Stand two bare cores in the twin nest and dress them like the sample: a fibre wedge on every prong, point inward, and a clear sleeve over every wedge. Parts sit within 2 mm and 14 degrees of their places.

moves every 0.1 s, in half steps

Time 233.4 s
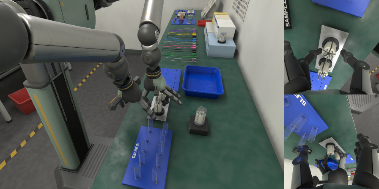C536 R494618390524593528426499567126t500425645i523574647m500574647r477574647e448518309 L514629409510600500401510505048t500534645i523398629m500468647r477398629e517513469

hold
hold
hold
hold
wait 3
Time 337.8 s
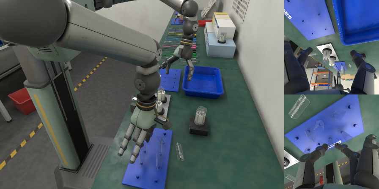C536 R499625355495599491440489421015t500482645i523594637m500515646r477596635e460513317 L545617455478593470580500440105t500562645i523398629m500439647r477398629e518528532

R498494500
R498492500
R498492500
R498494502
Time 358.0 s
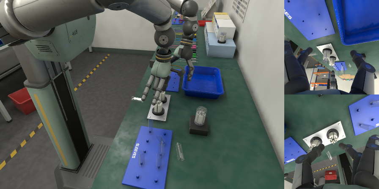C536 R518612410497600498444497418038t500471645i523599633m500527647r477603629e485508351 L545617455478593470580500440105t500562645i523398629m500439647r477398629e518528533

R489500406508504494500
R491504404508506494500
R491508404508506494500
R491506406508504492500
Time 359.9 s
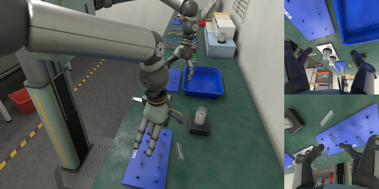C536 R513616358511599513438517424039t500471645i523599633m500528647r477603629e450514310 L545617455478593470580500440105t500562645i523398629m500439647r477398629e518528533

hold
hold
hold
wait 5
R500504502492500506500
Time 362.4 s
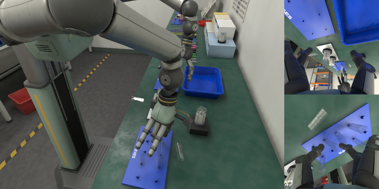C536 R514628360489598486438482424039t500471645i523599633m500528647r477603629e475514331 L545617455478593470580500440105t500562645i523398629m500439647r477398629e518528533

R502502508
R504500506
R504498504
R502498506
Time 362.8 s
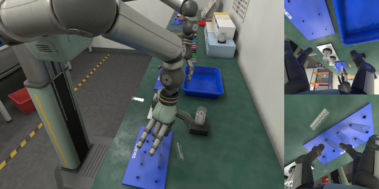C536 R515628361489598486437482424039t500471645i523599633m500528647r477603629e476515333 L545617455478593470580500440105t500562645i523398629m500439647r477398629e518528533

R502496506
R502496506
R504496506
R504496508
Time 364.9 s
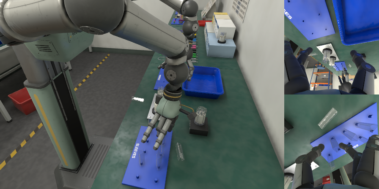C536 R519627366489598486437482424039t500471645i523599633m500528647r477603629e479515337 L545617455478593470580500440105t500562645i523398629m500439647r477398629e518528533

R494494496502514498500
R494496496502516498500
R494498498502516498500
R494498498502516496500
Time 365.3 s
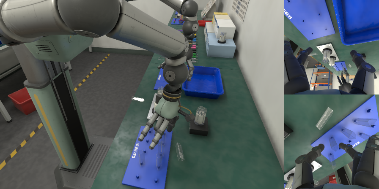C536 R518626365490599489428485432039t500471645i523599633m500528647r477603629e477515334 L545617455478593470580500440105t500562645i523398629m500439647r477398629e518528533

R494496496504516496500
R494496496504516498500
R494496496502516498500
R494494496502516498500
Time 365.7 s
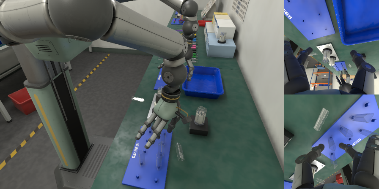C536 R517626364491599492421487440039t500471645i523599633m500528647r477603629e475516330 L545617455478593470580500440105t500562645i523398629m500439647r477398629e518528533

R494494498502514498500
R496496498502508498500
hold
hold
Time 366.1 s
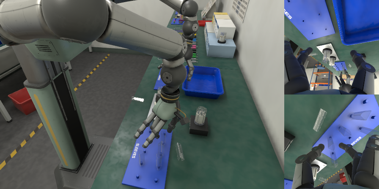C536 R517625364491599493417489445039t500471645i523599633m500528647r477603629e473516329 L545617455478593470580500440105t500562645i523398629m500439647r477398629e518528533

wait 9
R498500498
R500500498
hold
hold
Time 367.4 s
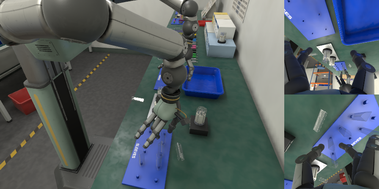C536 R517625364491599493417489445039t500471645i523599633m500528647r477603629e473516329 L545617455478593470580500440105t500562645i523398629m500439647r477398629e518528533

hold
hold
hold
hold
R496498502
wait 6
R498498500
hold
hold
hold
hold
hold
R498498498
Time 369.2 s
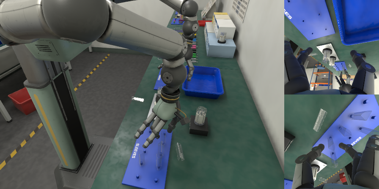C536 R517625364491599493417489445039t500471645i523599633m500528647r477603629e473516329 L545617455478593470580500440105t500562645i523398629m500439647r477398629e518528533

hold
R500500498
hold
hold
R496498500
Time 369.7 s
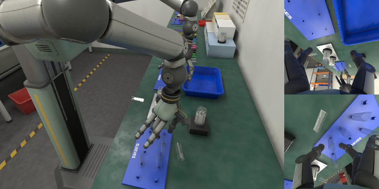C536 R517626364491599493417489445039t500471645i523599633m500528647r477603629e473516329 L545617455478593470580500440105t500562645i523398629m500439647r477398629e518528533

hold
hold
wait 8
R496498500
R496498502
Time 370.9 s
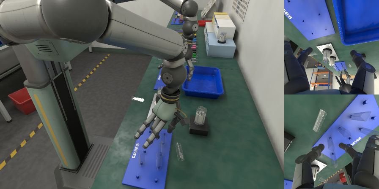C536 R517625364491599493417489445039t500471645i523599633m500528647r477603629e473516328 L545617455478593470580500440105t500562645i523398629m500439647r477398629e518528533

hold
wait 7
R498498498
hold
R498498500
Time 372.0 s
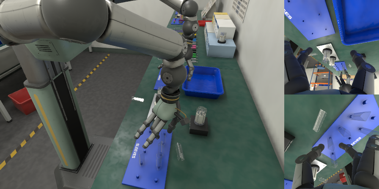C536 R517625364491599493417489445039t500471645i523599633m500528647r477603629e473516328 L545617455478593470580500440105t500562645i523398629m500439647r477398629e518528533

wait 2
Rt500504500m500496500
Rt500505500m500495500
Rt500505500m500495500
Rt500505500m500495500
Rt500505500m500495500
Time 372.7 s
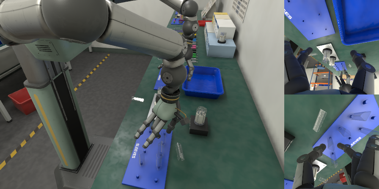C536 R517625364491599493417489445029t500476645i523599633m500522647r477603629e473516328 L545617455478593470580500440105t500562645i523398629m500439647r477398629e518528533

Rt500505500m500495500
Rt500505500m500495500
Rt500505500m500495500
Rt500505500m500495500
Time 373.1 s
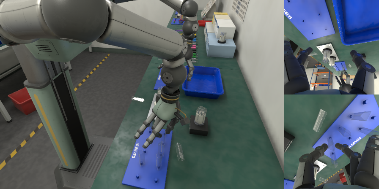C536 R517625364491599493417489445019t500480645i523599633m500517647r477603629e473516328 L545617455478593470580500440105t500562645i523398629m500439647r477398629e518528533

Rt500505500m500495500
Rt500501499m500497499r500499500
Rt500501499i500502498m500496498r500497503
Ri500501499r500495504
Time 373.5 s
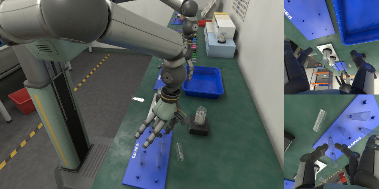C536 R517625364491599493417489445015t500482645i523598633m500515647r477601630e473516328 L545617455478593470580500440105t500562645i523398629m500439647r477398629e518528533

Rt500502499m500497499
Ri500501499m500498499r500496503
Rr500497502
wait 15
R498496500
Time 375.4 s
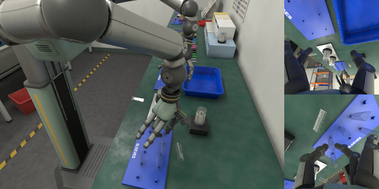C536 R517625364491599493417489445015t500482645i523595635m500515646r477595635e473516328 L545617455478593470580500440105t500562645i523398629m500439647r477398629e518528533

R496494498
R496490500
R498488500
R498488500
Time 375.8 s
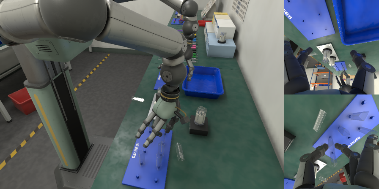C536 R517624364491599493417489445015t500482645i523595635m500515646r477595635e472515328 L545617455478593470580500440105t500562645i523398629m500439647r477398629e518528533

R498488500
R498488500
R500488500
R498484500
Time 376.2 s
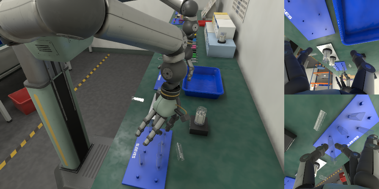C536 R517621363491599493417489445015t500482645i523595635m500515646r477595635e472514328 L545617455478593470580500440105t500562645i523398629m500439647r477398629e518528533

R498480500
R498478500
R496478500
R496474500
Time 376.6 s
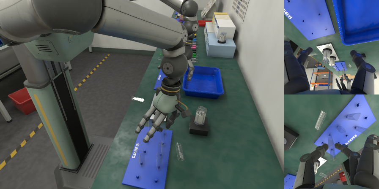C536 R517617363491599493417489445015t500482645i523595635m500515646r477595635e471512327 L545617455478593470580500440105t500562645i523398629m500439647r477398629e518528533

R498468502e498478506
R498464504
R496466504
R496468506500504500500
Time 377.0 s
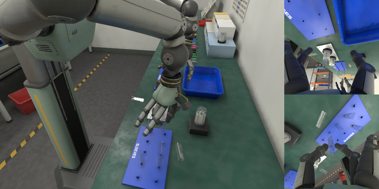C536 R517611364491599493417489445015t500482645i523595635m500515646r477595635e469507328 L545617455478593470580500440105t500562645i523398629m500439647r477398629e518527533

R498470510500506500500
R499474518502510500500
R497478524502516498500
R493484530502522498500
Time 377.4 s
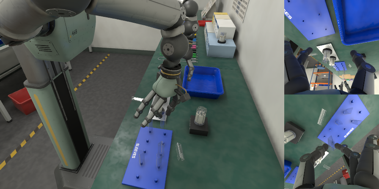C536 R516605368492600495413490452015t500482645i523595635m500515646r477595635e469505328 L545617455478593470580500440105t500562645i523398629m500439647r477398629e518527533

R491488532502526498500
R491494534502526498500e504492508
R493496532504526498500e504484512
R491498534504526498500
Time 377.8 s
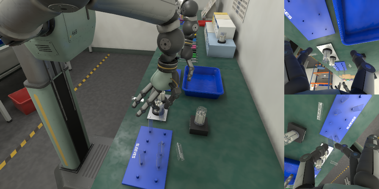C536 R515603375493600498405492470015t500482645i523595635m500515646r477595635e469503330 L545617455478593470580500440105t500562645i523398629m500439647r477398629e518527533

R491500534504526498500
R493500532504526496500
R495500530504526496500
R493500530502524498500
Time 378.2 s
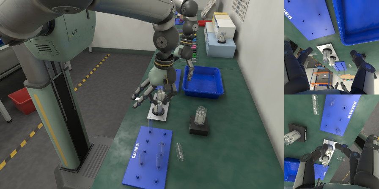C536 R514603382495600502401495487015t500482645i523595635m500515646r477595635e470505330 L545617455478593470580500440105t500562645i523398629m500439647r477398629e518527533

R493498534502524498500
R493496534504526498500
R495498532504526498500
R493500532502526498500e508502510
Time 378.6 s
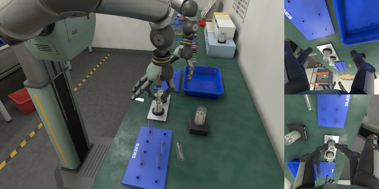C536 R514603389497600505400497507015t500482645i523595635m500515646r477595635e472506331 L545617455478593470580500440105t500562645i523398629m500439647r477398629e518527533

R493500532502526496500
R493498532504526496500
R493498534504526498500
R493500532504526498500
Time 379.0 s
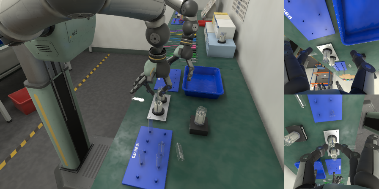C536 R513603396500600507404498526015t500482645i523595635m500515646r477595635e474507333 L545617455478593470580500440105t500562645i523398629m500439647r477398629e518528533

R493500532504524498500
R493500532502524498500
R495500534502526496500
R495500532502524496500
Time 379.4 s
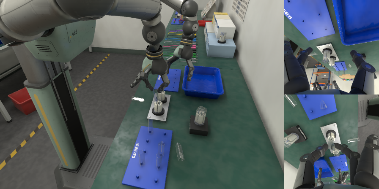C536 R512604404504600508411500547015t500482645i523595635m500515646r477595635e476509336 L545617455478593470580500440105t500562645i523398629m500439647r477398629e518528533

R495500530504522498500
R495502526502516498500
R495504520502510498500
R495502514502506500500
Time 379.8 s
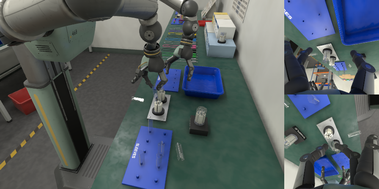C536 R511604410507599509418500557015t500482645i523595635m500515646r477595635e479510338 L545617455478593470580500440105t500562645i523398629m500439647r477398629e518528533

R494500508500504500500
R496500502
hold
hold
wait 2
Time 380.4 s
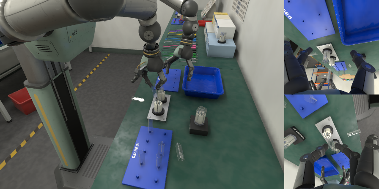C536 R511605411507599509419500559015t500482645i523595635m500515646r477595635e479510339 L545617455478593470580500440105t500562645i523398629m500439647r477398629e518528533

R498498500
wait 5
R496502498
R494506496
R494506496500502498500
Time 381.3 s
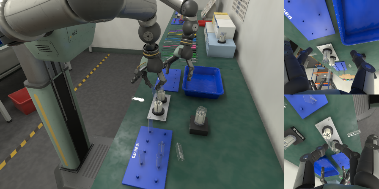C536 R511605411507599509419500559015t500482645i523595635m500515646r477595635e479511339 L545617455478593470580500440105t500562645i523398629m500439647r477398629e518528533

R496504496
R496506496
R496508498
R496510500
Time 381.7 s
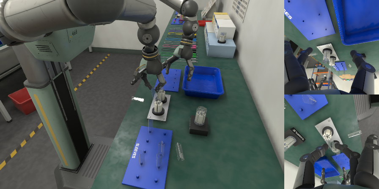C536 R510607411508599509420501560015t500482645i523595635m500515646r477595635e479512339 L545617455478593470580500440105t500562645i523398629m500439647r477398629e518528533

R498508500
R498508500
R498508500e502500502
R498508498
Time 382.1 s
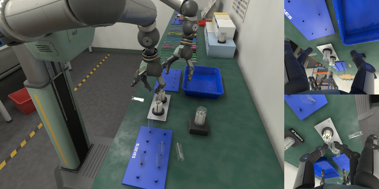C536 R511610411508599509420501559015t500482645i523595635m500515646r477595635e480513339 L545617455478593470580500440105t500562645i523398629m500439647r477398629e518528533

R500506498
R500504500
R500502500
R498500500
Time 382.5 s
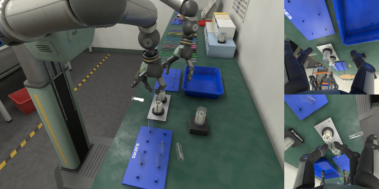C536 R511611411508599509420501559015t500482645i523595635m500515646r477595635e480513339 L545617455478593470580500440105t500562645i523398629m500439647r477398629e518528533

hold
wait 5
R498500498
hold
hold
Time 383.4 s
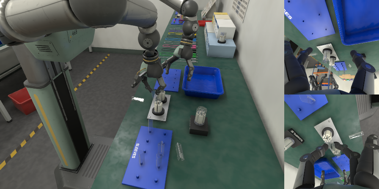C536 R511611411508599509420501559015t500482645i523595635m500515646r477595635e480513339 L545617455478593470580500440105t500562645i523398629m500439647r477398629e518528533

hold
R498500498
R498502498500502502500
hold
R496502500
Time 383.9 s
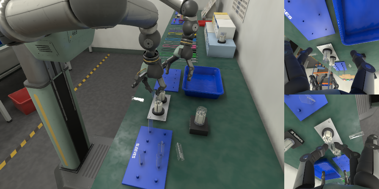C536 R511611410507599509420500560015t500482645i523595635m500515646r477595635e480514339 L545617455478593470580500440105t500562645i523398629m500439647r477398629e518528533

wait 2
R498500500
hold
R498500500
R500500500
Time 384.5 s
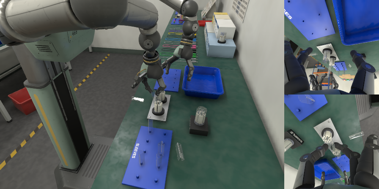C536 R511612411507599509420500560015t500482645i523595635m500515646r477595635e481514339 L545617455478593470580500440105t500562645i523398629m500439647r477398629e518528533

R500500500
R500500500
hold
R498500500
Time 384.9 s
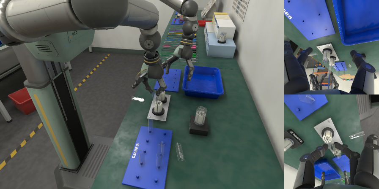C536 R511612411507599509420500560015t500482645i523595635m500515646r477595635e481514340 L545617455478593470580500440105t500562645i523398629m500439647r477398629e518528533

R498500500
R498500500
R498502500
hold
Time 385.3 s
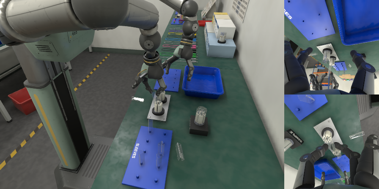C536 R511612411507599509420500560015t500482645i523595635m500515646r477595635e481514340 L545617455478593470580500440105t500562645i523398629m500439647r477398629e518528533

R498500498
hold
hold
hold
hold
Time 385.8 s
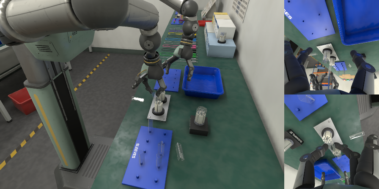C536 R511613411507599509420500560015t500482645i523595635m500515646r477595635e481515340 L545617455478593470580500440105t500562645i523398629m500439647r477398629e518528533

R500500500500500502500
R502500500500500506500
R504500500500500508500
R504500500500502508500
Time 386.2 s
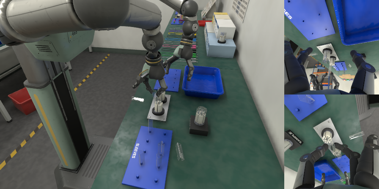C536 R512613411503600509420497560015t500482645i523595635m500515646r477595635e482515341 L545617455478593470580500440105t500562645i523398629m500439647r477398629e518528533

R504500502500502508500
R502500502498500508500
R502500502498500508500
R502500502498500508500
